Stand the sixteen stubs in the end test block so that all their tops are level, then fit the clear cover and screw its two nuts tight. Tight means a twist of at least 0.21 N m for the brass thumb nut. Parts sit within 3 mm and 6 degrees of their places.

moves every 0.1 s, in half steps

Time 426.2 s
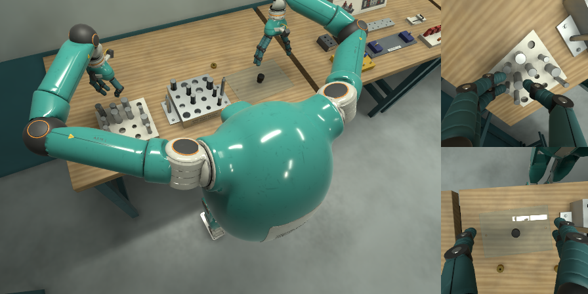C563 R570682442514594468409500459126t500425646i512574647m488574647e630644434 L416690395501600500594499465027t500523645i512478646m488478647e411638322

L419514475
L436514481
L460524489
L480534494
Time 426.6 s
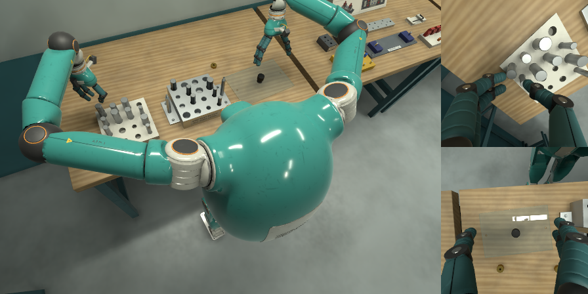C563 R570682442514594468409500459126t500425646i512574647m488574647e630644434 L403694391501600500594499465027t500523645i512478646m488478647e410638317

L494548498
L500554500
L503546499
L500530500
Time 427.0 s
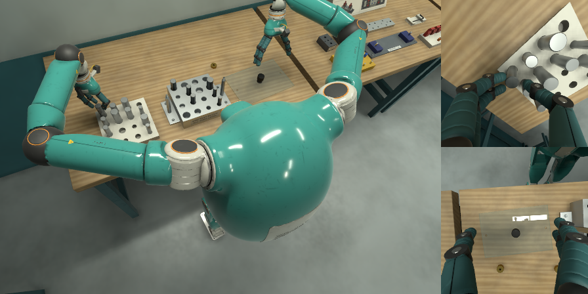C563 R570682442514594468409500459126t500425646i512574647m488574647e630644434 L403705391500600500594500465027t500523645i512478646m488478647e410642317

L500514500
hold
hold
hold
L500506500t500495500i500504500m500505500
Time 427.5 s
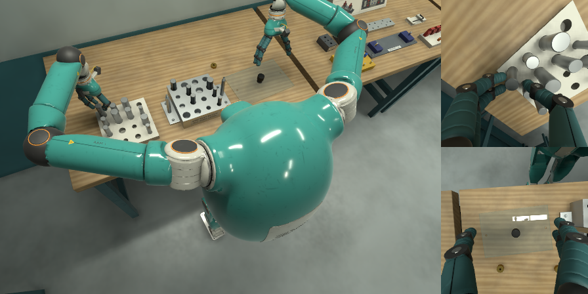C563 R570682442514594468409500459126t500425646i512574647m488574647e630644434 L403706391500600500594500465027t500523645i512478646m488478647e410643317

L498510499
L498508499i500504500
Lt500495500i500504500m500505500
L500502500t500495500i500504500m500505500
Lt500499500i500500501m500501500
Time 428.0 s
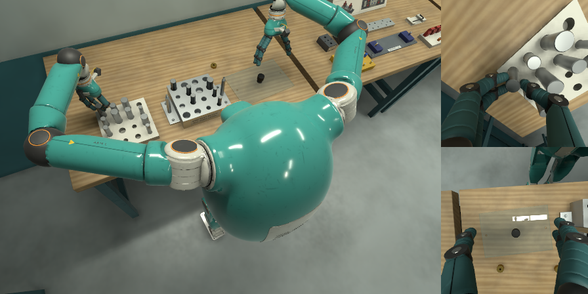C563 R570682442514594468409500459126t500425646i512574647m488574647e630644434 L403707391500600500594500465016t500517646i512482647m488483647e410643317

Lt500495497i500504498m500505498
L502502501t500489495i500509496m500509496
Lt500485493i500513495m500513495
Li500511496m500512496
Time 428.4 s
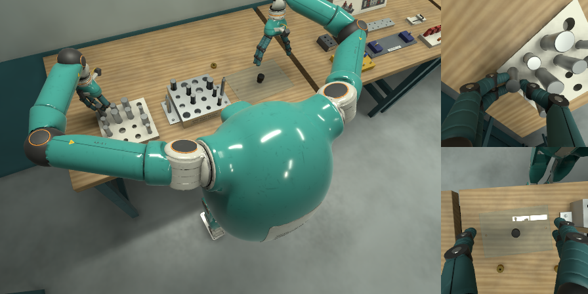C563 R570682442514594468409500459126t500425646i512574647m488574647e630644434 L403707391500600500594500465014t500516645i512483646m488485646e410643317

L500496500i500511496
L500476500t500486494
L500450500
L502426501
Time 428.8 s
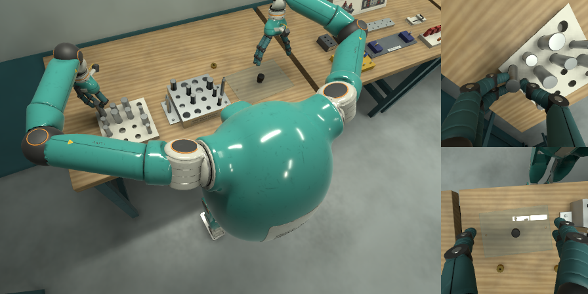C563 R570682442514594468409500459126t500425646i512574647m488574647e630644434 L403700391500600500594500465014t500516645i512483646m488485646e410641317

L510414504
L531416515
L554428527
L574444540
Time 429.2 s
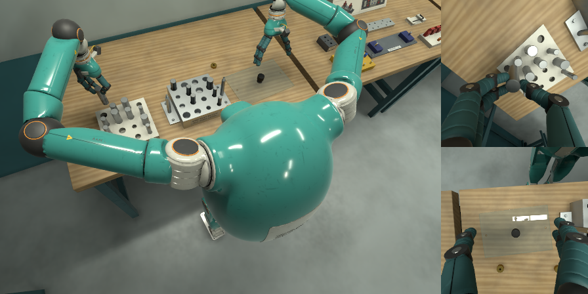C563 R570682442514594468409500459126t500425646i512574647m488574647e630644434 L412684395500600500594500465014t500516645i512483646m488485646e411636320

L585460545
L590472545
L591480544e515492559
L591486544
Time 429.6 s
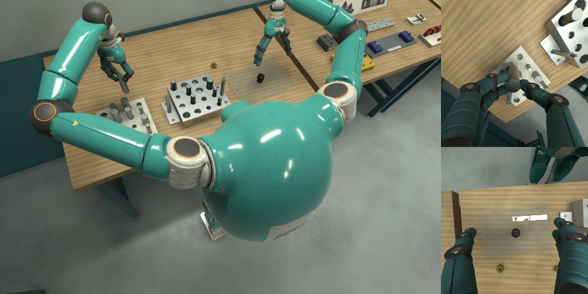C563 R570682442514594468409500459126t500425646i512574647m488574647e630644434 L431678405500600500594500465014t500516645i512483646m488485646e413635332

L593488545
L594492546
L594496546
L594498546
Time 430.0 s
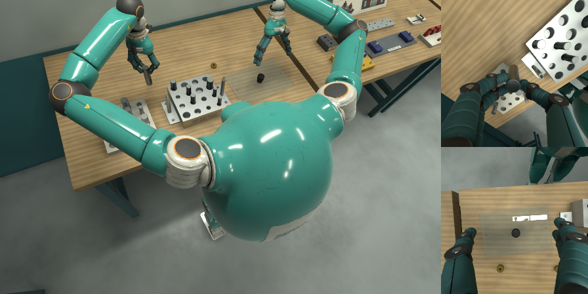C563 R570682442514594468409500459126t500425646i512574647m488574647e630644434 L449677413500600500594500465014t500516645i512483646m488485646e419635347

L595498544
L598502543
L595504544
L591506544
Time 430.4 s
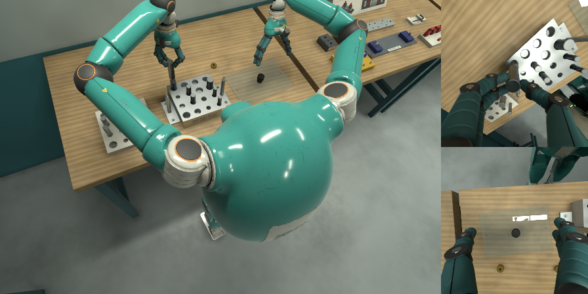C563 R570682442514594468409500459126t500425646i512574647m488574647e630644434 L473678424500600500594500465014t500516645i512483646m488485646e430636362

L591508544
L591512544
L588518544
L585522542
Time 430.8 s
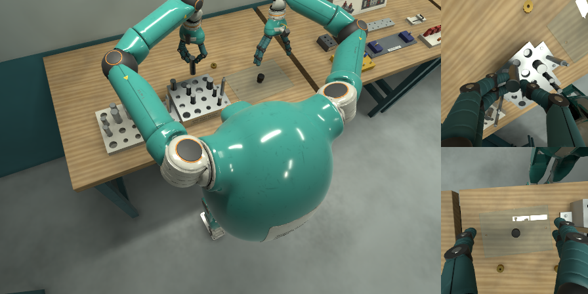C563 R570682442514594468409500459126t500425646i512574647m488574647e630644434 L493682434500600499594500465014t500516645i512483646m488485646e444636376

L577528539
L559532530
L540534519
L518530509
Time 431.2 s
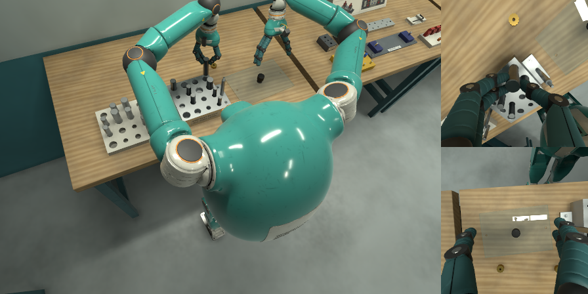C563 R570682442514594468409500459126t500425646i512574647m488574647e630644434 L504689439500600499594500465014t500516645i512483646m488485646e456639383

L505522503
L500512500
hold
hold
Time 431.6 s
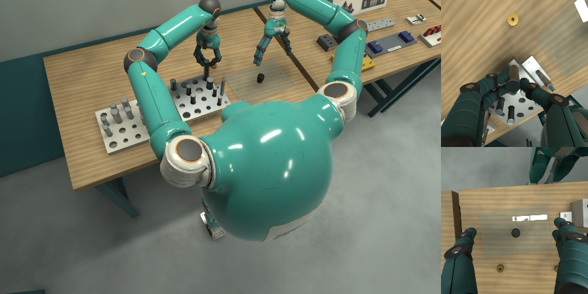C563 R570682442514594468409500459126t500425646i512574647m488574647e630644434 L505691439500600500594500465014t500516645i512483646m488485646e456641383

hold
L497502493
L496506488
L495510490
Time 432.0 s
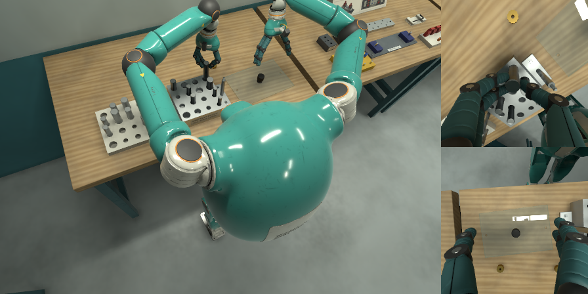C563 R570682442514594468409500459126t500425646i512574647m488574647e630644434 L504693438500600500594500465014t500516645i512483646m488485646e455642382

L495512492
L498520496
L500528500
L500534500
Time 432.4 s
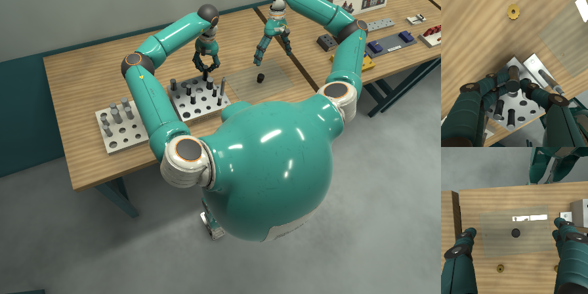C563 R570682442514594468409500459126t500425646i512574647m488574647e630644434 L504698437500600500594500465014t500516645i512483646m488485646e453645382

L502534501
L502526501
L500516500
L500506500
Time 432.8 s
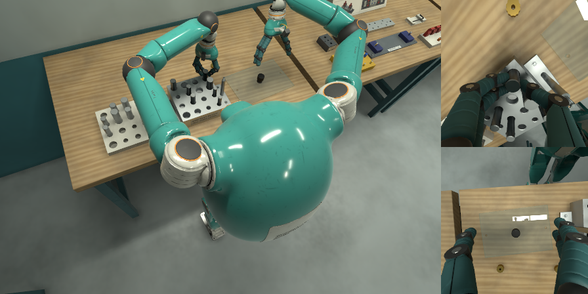C563 R570682442514594468409500459126t500425646i512574647m488574647e630644434 L504703437500600500594500465014t500516645i512483646m488485646e454648382

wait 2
Lt500493498i500506498m500506498
Lt500500501i500501500m500501500
Lt500502500i500498500m500498500
L499496497t500502500i500497500m500497500
L501478498t500503499i500496500m500496500
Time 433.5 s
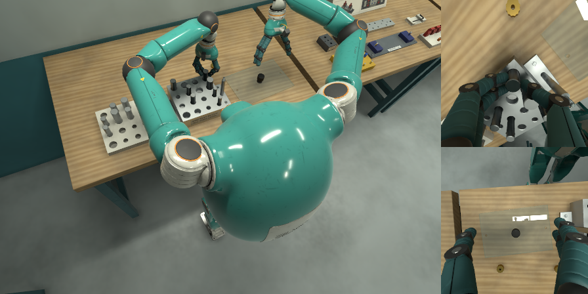C563 R570682442514594468409500459126t500425646i512574647m488574647e630644434 L504703437500600500594500465018t500518645i512481646m488483647e453648382

L500458500t500506500i500494500m500493500
L497454498t500506500i500494500
L490460494i500497500
L468466480
